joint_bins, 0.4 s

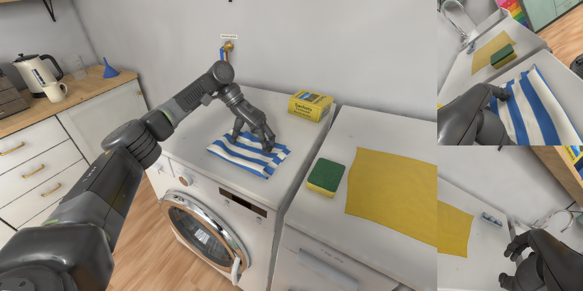R joints 129 66 -83 144 -110 105 -91, 399 -262 185, 27 -10 -96, 90 -33 29, 28, tips 15 25 124, 24 68 125, 6 68 125, -10 40 66, -21 39 59. L joints 86 43 -60 56 108 -93 -70, 585 298 15, -7 -3 -100, -9 100 -2, 96, tips 15 11 123, 24 -104 125, 7 -105 125, -10 -40 66, -21 -39 60. Torso joints 183. Head 36 32. Camera 147 53 426, 59 50 -63, 58 -81 -10

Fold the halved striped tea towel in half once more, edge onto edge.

128 128 128 128 128 128 128 74 128 128 128 128 128 128 128 128 128 128 128 128 128 128 128 130 128 128 128 128 127 129 255 128 126 128 128 128 128 128 128 128 128 128 128 128 128 128 128 128 128
